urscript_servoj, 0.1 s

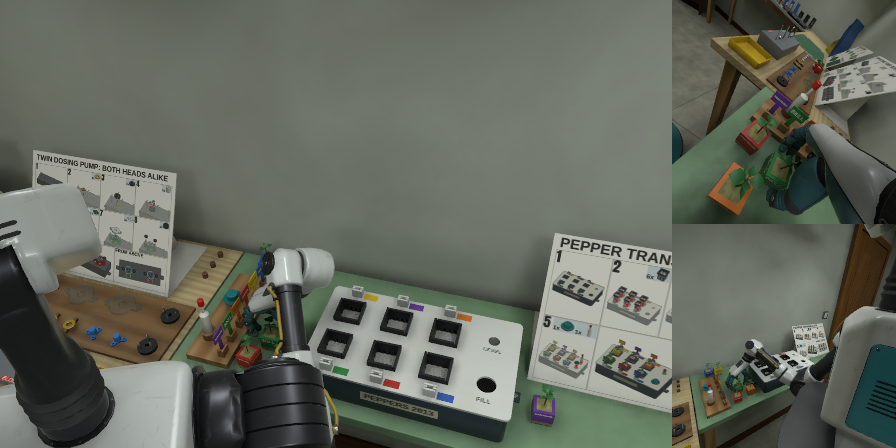R joints 23 2 93 36 -97 -55, 497 -147 43, 0 0 -100, 41 91 0, 53, tips 15 13 124, 24 81 125, 6 81 125, -10 41 66, -21 39 59. Torso joints 424. Base. Camera -351 -224 997, 78 -7 -63, -14 -99 -6
servoj([0.4025, 0.0391, 1.6274, 0.6236, -1.6987, -0.9685])
rq_move(115)
set_thumb([0.015, 0.013, 0.124])
set_index([0.024, 0.081, 0.125])
set_middle([0.006, 0.081, 0.125])
set_ring([-0.010, 0.041, 0.066])
set_little([-0.021, 0.039, 0.059])
set_torso([0.424])
set_base([0.000, 0.000, 0.0000])

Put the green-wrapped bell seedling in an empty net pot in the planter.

rq_move(177)
set_thumb([0.015, 0.025, 0.124])
set_index([0.024, 0.069, 0.125])
set_middle([0.006, 0.069, 0.125])
set_base([0.000, 0.000, -0.0002])
